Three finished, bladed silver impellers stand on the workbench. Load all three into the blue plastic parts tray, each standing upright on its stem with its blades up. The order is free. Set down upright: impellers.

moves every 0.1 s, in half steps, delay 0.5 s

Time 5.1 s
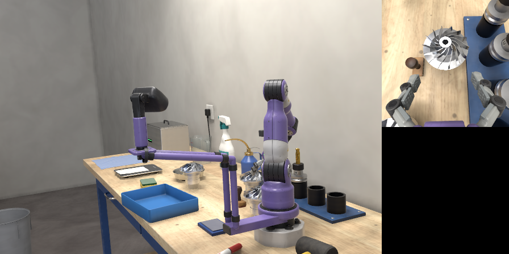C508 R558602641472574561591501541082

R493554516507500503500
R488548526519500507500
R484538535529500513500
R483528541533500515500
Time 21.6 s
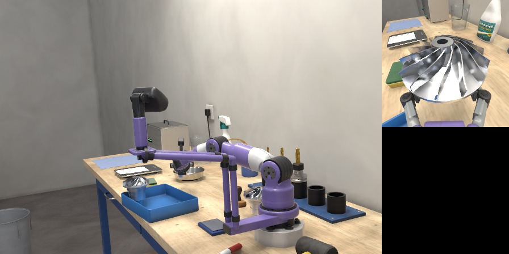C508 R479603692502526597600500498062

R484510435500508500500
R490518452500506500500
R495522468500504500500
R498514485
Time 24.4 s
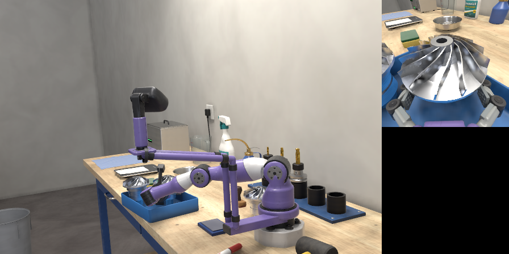C508 R468620658517526595598501482081

R499468421469506507500
R521470408461514510500
R547476404457524510500
R567480410463532509500
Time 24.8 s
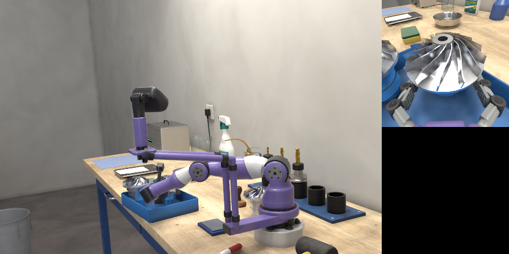C508 R466618652516535592598500482081

R585480420471538506500
R598476433480542505500
R604474444486544504500
R606474447490544504500
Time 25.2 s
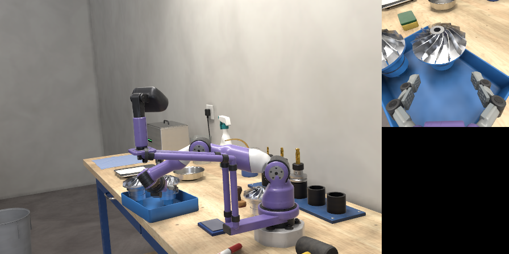C508 R469613635519556581597502475081

R604476448495544503500
R600478448495542503500
R594482447492536502500
R585486448492530502500
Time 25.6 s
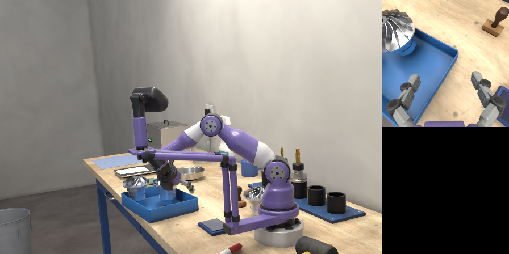C508 R488607618535571561586501450081

R574492452493526504500
R562496460495522503500
R555496467497518502500
R545498475497514502500
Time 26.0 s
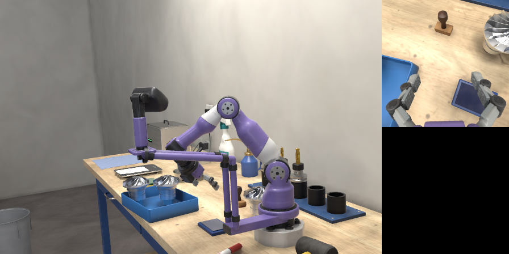C508 R513602605549576543566501424081

R536500483498512504500
R520500490
hold
R500500500
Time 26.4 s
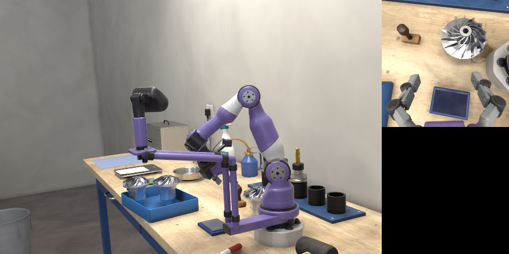C508 R527601596552579533553500415081

hold
R500502500
R498522501
R501546502
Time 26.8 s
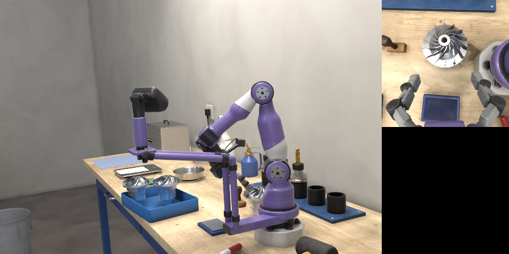C508 R532601593552580529548500413081

R510556505501500497500
R516554511503500493500
R526546515509500485500
R533538520515500474500
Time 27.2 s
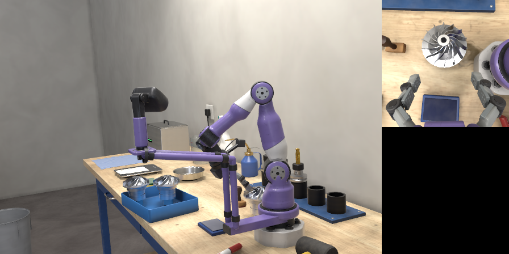C508 R532603593553580529548500412081

R536530520517500471500
R538524519519500470500
R535518519516498472500
R529514517513498476500
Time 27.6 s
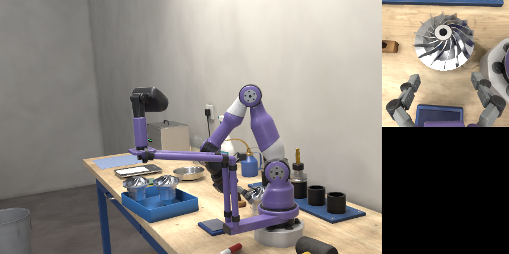C508 R537616596561572533548500412081

R523510514511500479500
R518506510508500483500
R510504505506500491500
hold
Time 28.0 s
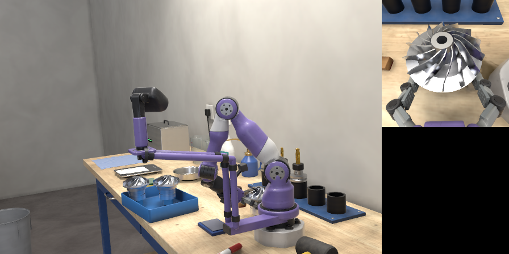C508 R544621600574554540548500412081

hold
R500498500500498500460
R500500500500500500460
R500500500500500500460
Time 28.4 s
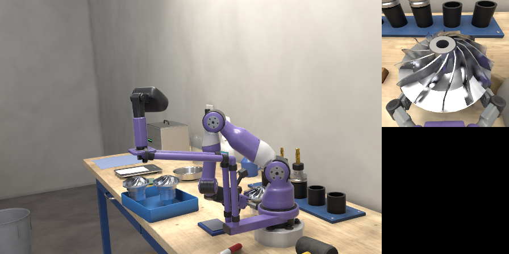C508 R548622603580542544548500412081

hold
hold
R499500498500500500460
R500502500500500500490
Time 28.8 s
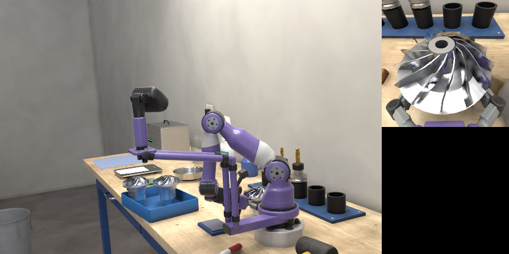C508 R548622603579542544548500412081

R500502500498500501490
R500498500498500501490
R500488500
R499470498
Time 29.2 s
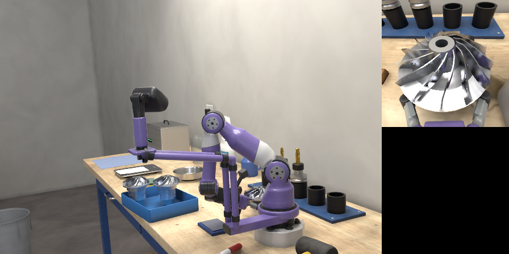C508 R548622602579542544549500413063

R499452498
R500440500
R500440500
R500448500
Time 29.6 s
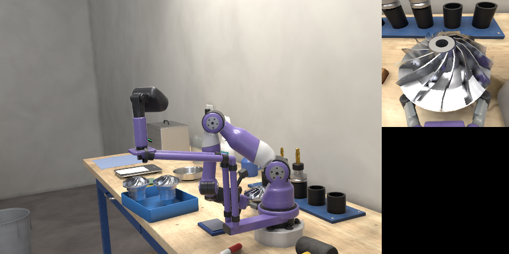C508 R548621603579543544549500413063

R502470499
R502490499
hold
hold
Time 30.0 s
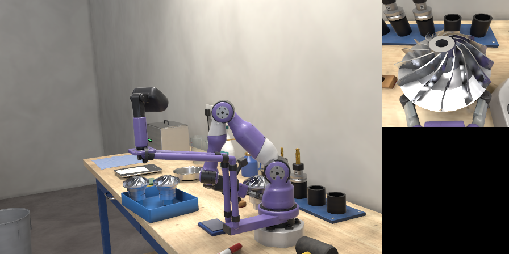C508 R548610602579543544549500413063

R477496516502488499500
R455494534503472501500
R441496545501460502500
R431496552500450500500
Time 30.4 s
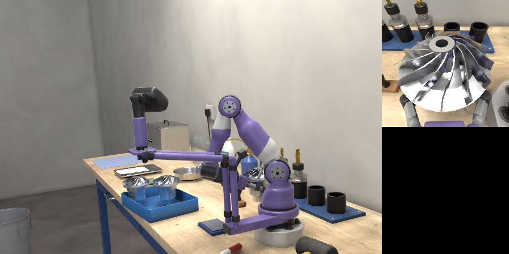C508 R548606602579542544549500413063

R417496556498444501500
R408494556497440502500
R399492550498436501500
R393490544499436503500
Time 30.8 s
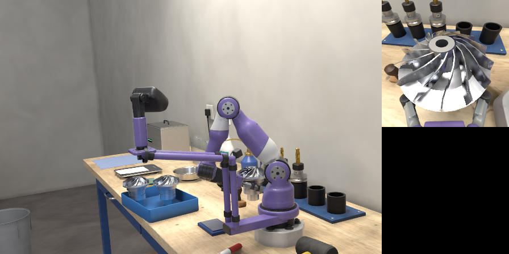C508 R540606609570543558564500423063

R383490539500436504500
R374490532502438503500
R373490522504442502500
R377492514503444501500
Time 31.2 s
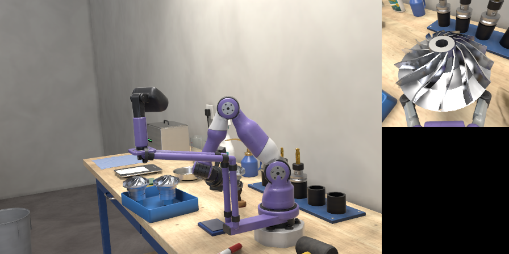C508 R521605621538545581591499458063

R387496506503448501500
R397498500502454503500
R411502496502460503500
R424504495504466502500
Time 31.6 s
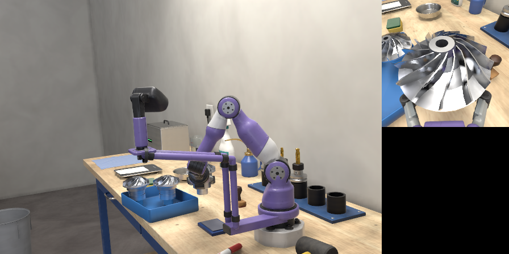C508 R491604629494545589600499508063

R442510493505472504500
R458514493502480503500
R476508496
R492500498499496503500
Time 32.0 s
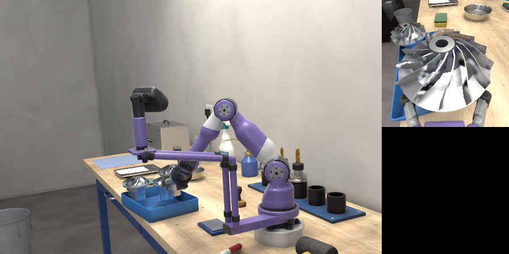C508 R470605630465544583592499539063

hold
R500496500501500502500
hold
hold
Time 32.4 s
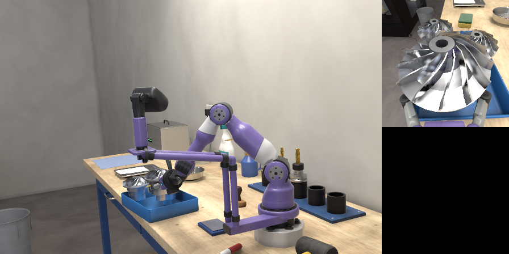C508 R462608629456543579587499549063

R499516498
R501536497
R501542497
R499538498
R500530500
